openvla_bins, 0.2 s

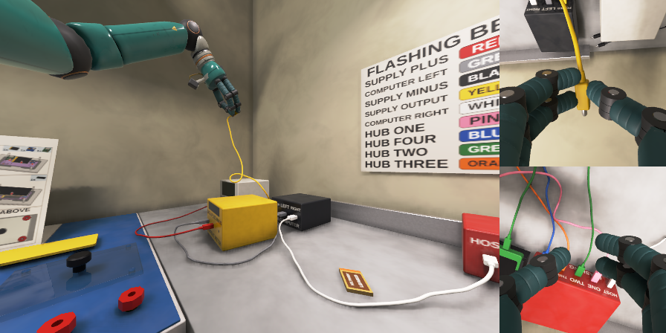R 362 -26 78, 0 100 0, -92 0 40, 21, tips 0 -19 146, 12 19 147, -12 19 147. L -55 -181 540, 50 83 27, -47 0 88, 4, tips 0 11 145, 12 -10 146, -12 -11 146. Base. Head 36 0. Camera 187, 0 -100 0

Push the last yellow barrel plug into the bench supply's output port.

128 128 128 128 128 128 43 128 128 128 128 128 128 128 128 128 128 126 128 128 127 126 0 128 128 128 128 128 128 128 128 128 128 128 128 128 128
